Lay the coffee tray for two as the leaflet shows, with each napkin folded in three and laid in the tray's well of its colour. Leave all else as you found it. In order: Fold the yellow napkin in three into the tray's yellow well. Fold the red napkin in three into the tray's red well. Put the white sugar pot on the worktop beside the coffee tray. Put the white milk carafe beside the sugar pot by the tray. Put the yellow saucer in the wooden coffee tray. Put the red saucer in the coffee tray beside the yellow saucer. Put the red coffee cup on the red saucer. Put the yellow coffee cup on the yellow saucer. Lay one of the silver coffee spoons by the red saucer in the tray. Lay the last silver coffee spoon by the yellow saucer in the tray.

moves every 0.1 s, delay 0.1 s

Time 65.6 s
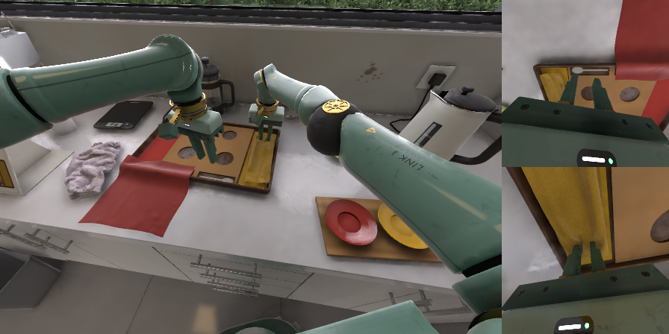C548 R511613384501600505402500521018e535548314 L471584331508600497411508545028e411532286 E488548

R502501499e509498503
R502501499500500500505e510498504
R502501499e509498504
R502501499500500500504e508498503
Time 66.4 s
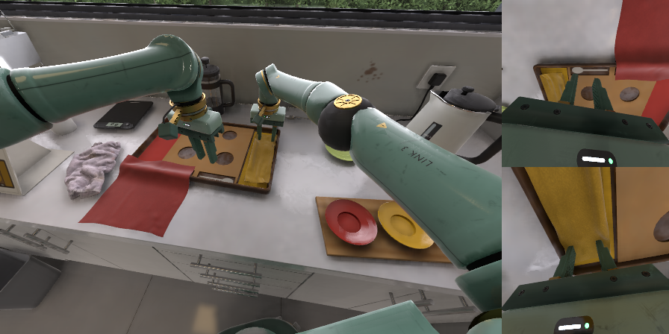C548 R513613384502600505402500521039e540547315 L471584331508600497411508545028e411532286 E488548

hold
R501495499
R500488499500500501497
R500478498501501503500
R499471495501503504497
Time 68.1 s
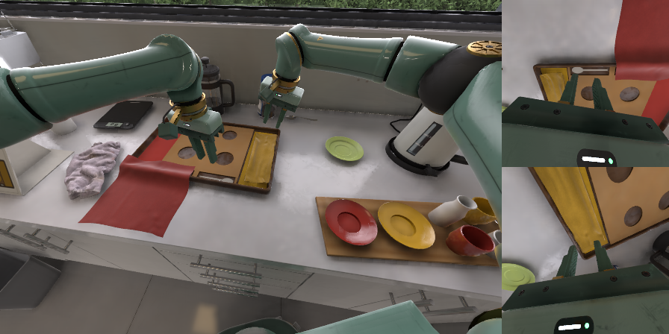C548 R514588373486598512409483537028e574529315 L471584331508600497411508545028e411531286 E488548

hold
B502505500
B505513500
B508521501
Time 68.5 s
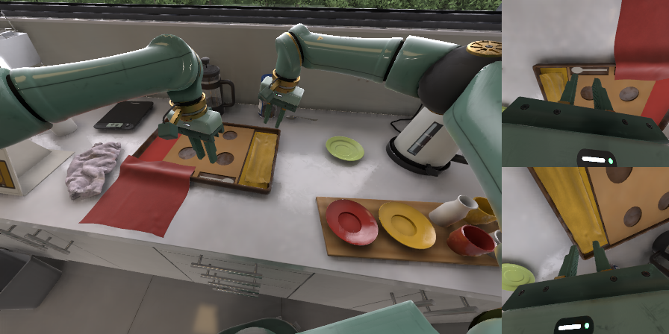C548 R514588373486598512409483536028e574529315 L471584331507600497411508545028e411532286 E488548

B511529502
B514536501
B517542501
B518547501
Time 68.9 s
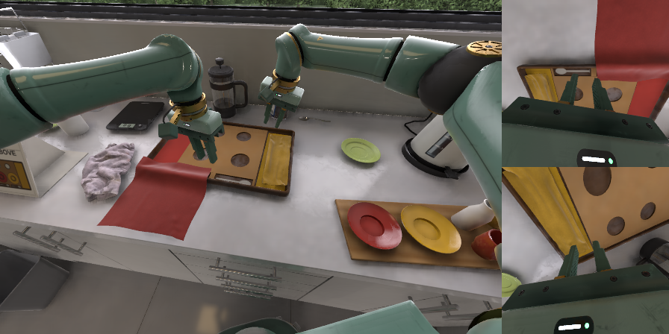C548 R514588373486598512408483536028e576529315 L471584331507600497411508545028e413531286 E488548

B519551502
B520552502
B520552502
B519550502
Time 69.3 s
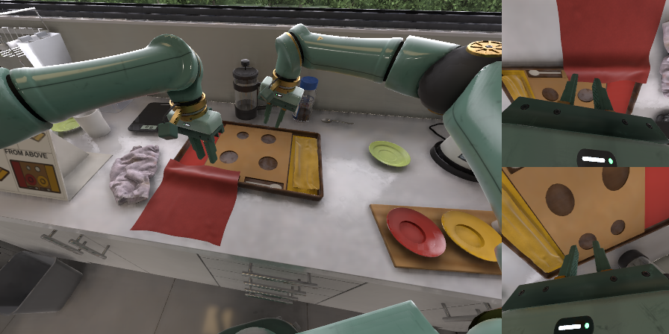C548 R514588373486598512408483536028e577529315 L471584331508600497411508545028e415531286 E488548

B518546501
B516541501
B514535501
L501499499 B511527501
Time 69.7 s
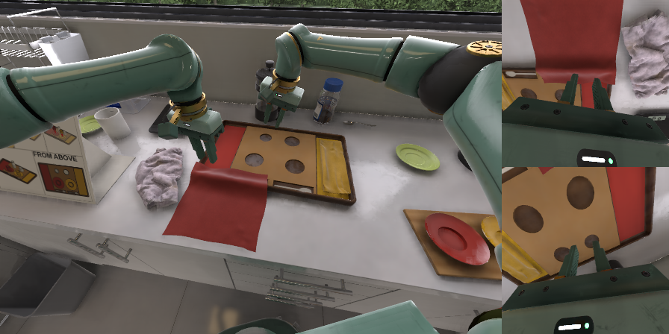C548 R514588373486598512408483536028e577529315 L471584331508600497411508545028e414531286 E488548

B507519501
B504510501
hold
hold
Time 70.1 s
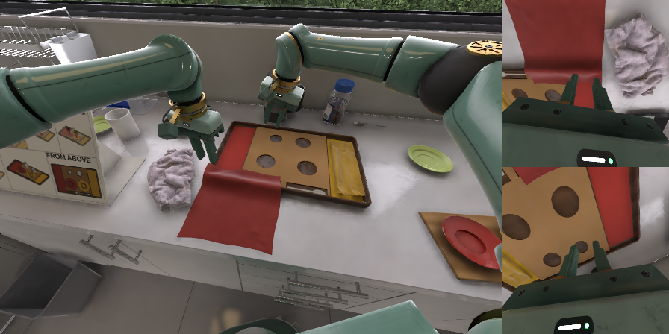C548 R515588373486598512408483536028e575529315 L471584331508600497411508545028e412531286 E488548

hold
hold
hold
hold
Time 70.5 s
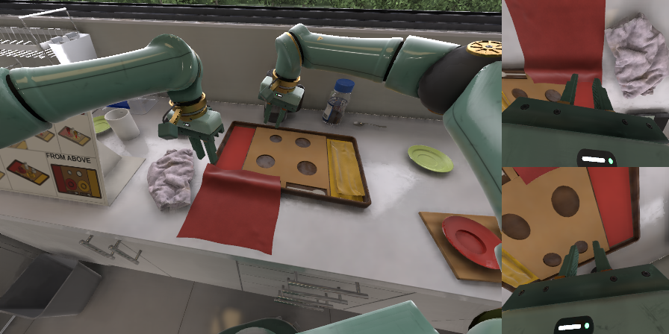C548 R514588373486598512408483536028e574529315 L471584331508600497411508545028e411531286 E488548

R500499498
R500499492499503500500 L499500497500503500500
R501498485499506499500 L497500494501506501503
R502496475498511498500 L496500490501511501500
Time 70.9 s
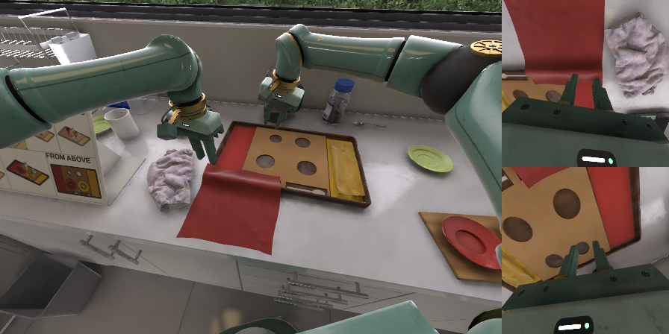C548 R514588370487598511410483539028e575529315 L471584330507600497412508548029e411532286 E488548

R502495467497514498503 L495501488501514501495
R501495464496516498500 L494502486501516501500
R500497463495517498495 L493502485502517502500
R499498462495518497500 L493503485502518502500
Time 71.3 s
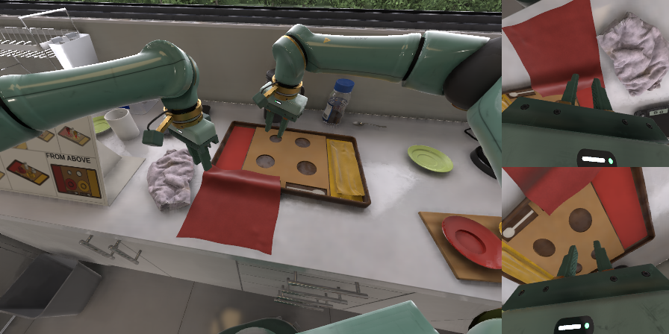C548 R515586357492599509419488558030e581526313 L468585325505600498424505565026e407533285 E488548

R499498461495518497500 L493505485501518502500
R500499461495517497500 L494506485501517501500
R500499462495517498500 L494506485501517501503
R498499462495518498500 L495506485501517502500
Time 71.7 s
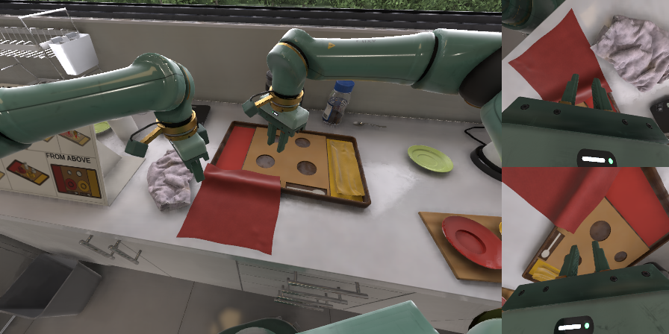C548 R515586341498600504437495577026e584524312 L465587319503600499444502583026e403535283 E488548

R497500461496518498503 L495506484501517502495
R496502461497518498500 L495506484501517501500
R495503462498518499497 L495508484500516500500
R493507463499518500500 L496510484500516500500
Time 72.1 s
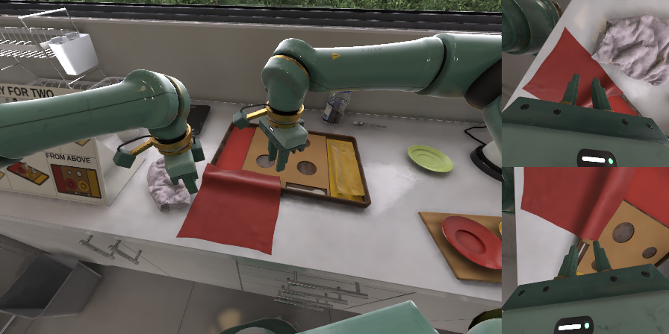C548 R514587325501600500459500591028e585525312 L463590312501600501467500594024e399538280 E488548

R493511463500518500500 L496511485500516500500
R493514464500518500500 L496512485500515500500
R493517464499518500500 L496513485500515500500
R492520464499518501500 L496514484500516500500e494518494
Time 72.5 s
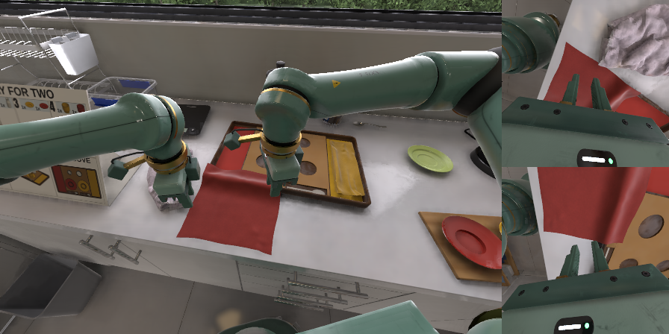C548 R511592310501600500485500599024e583529313 L461595306501600501489499599024e395543278 E488548

R491522464500518501500 L497515484500516500500
R490523465500517500500 L497515484500515500500
R491522468499516500500 L497514485500514501500
R493518476499513500500 L497511488500511501500
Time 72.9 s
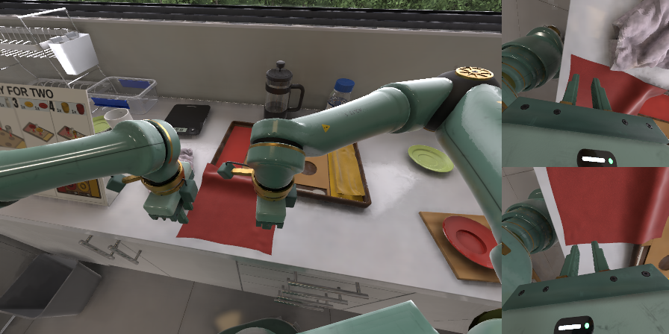C548 R507601295500600500511500599024e577537315 L460601299501600501513499599024e392550275 E488548

R496512484500509500500 L498508493500507500500
R498506491 L499504496
L500501498500501500500
hold
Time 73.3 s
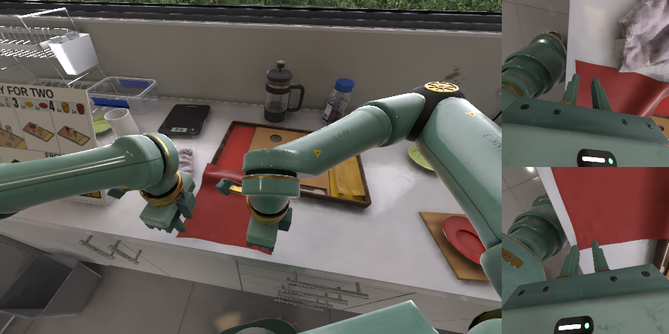C548 R505606289500600500522500598024e572543316 L459604297501600501522499598024e391554273 E488548

hold
R500501500 L500501500
R500504500 L500503499
R501507500 L501505499
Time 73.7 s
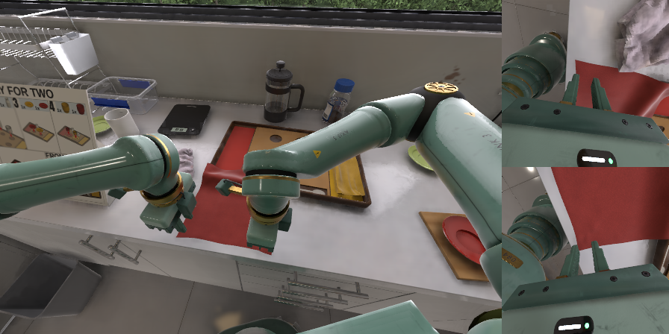C548 R505606289500600500522500598024e572543316 L459605297501600501522499598024e391554273 E488548

R501509499 L501508498
R501511499 L500510499
R500512499 L500511499
R500512500 L500511499
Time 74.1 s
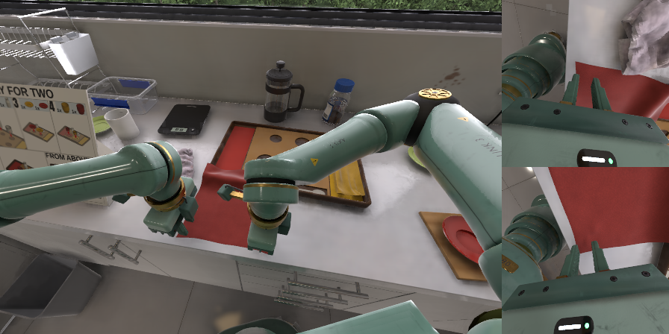C548 R506611289500600499522501598024e572545316 L459608296501600501522499598024e391556273 E488548

R500511500 L501511499
R500509499 L501509499
R500506499 L501506500
R500503500 L500503500
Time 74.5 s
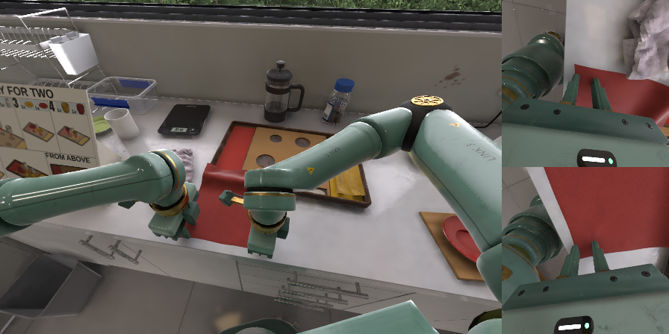C548 R506615289500600499522501598024e572548316 L459613296501600500522499598024e391560272 E488548

hold
hold
R500501500500501500490 L500500500500500500490
R500501500500501500490 L500500500500500500490
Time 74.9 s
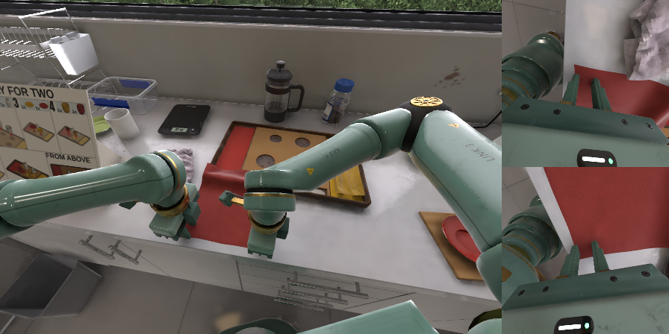C548 R506615289500600499522501598021e572548316 L459613296501600500522499598021e392560272 E488548

R500501500500500500504 L500500500500500500504
hold
hold
R500501500500500500491 L500500499500500500491
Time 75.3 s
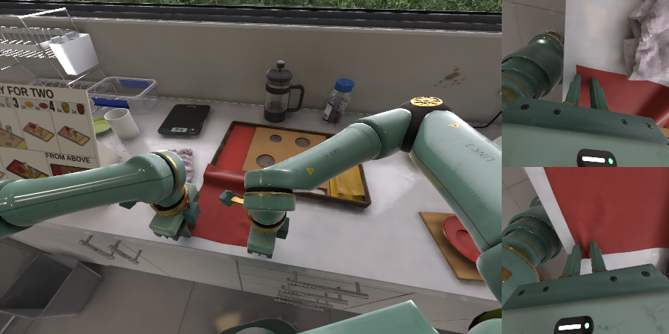C548 R506615289500600499522501597018e572548316 L459613296501600500522500598018e392560272 E488548

R500501500500500500491 L500500499500500500491
R500501499500500500504 L500500500
L500500500500500500504
hold
